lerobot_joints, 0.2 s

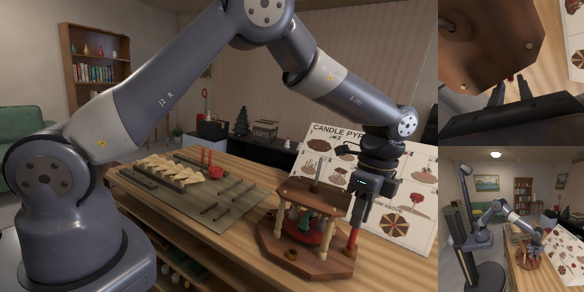R joints 42 54 58 0 68 -118, 490 -386 1006, 0 0 -100, 97 -24 0, 29. Torso joints 589. Base. Camera -52 -377 1287, 77 57 -30, 61 -79 7
{"j1.pos": 41.9, "j2.pos": 53.9, "j3.pos": 58.1, "j4.pos": -0.2, "j5.pos": 67.8, "j6.pos": -117.6, "grip.pos": 26, "t1.pos": 589.2, "forward.pos": 0.0, "left.pos": 0.0, "turn_left.pos": 0.0}

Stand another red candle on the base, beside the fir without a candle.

{"j1.pos": 41.6, "j2.pos": 52.6, "j3.pos": 55.1, "j4.pos": -0.2, "j5.pos": 72.0, "j6.pos": -117.3, "grip.pos": 26, "t1.pos": 589.2, "forward.pos": 0.1, "left.pos": 0.2, "turn_left.pos": 0.0}
